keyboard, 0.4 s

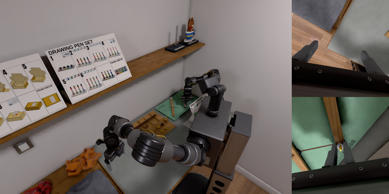R 382 1152 1387, 0 100 1, 100 0 -1, 16. L -197 840 545, 0 100 0, 49 0 87, 110. Base. Camera 1201, -2 59 80, 100 4 0

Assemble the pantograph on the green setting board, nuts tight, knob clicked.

R> z15
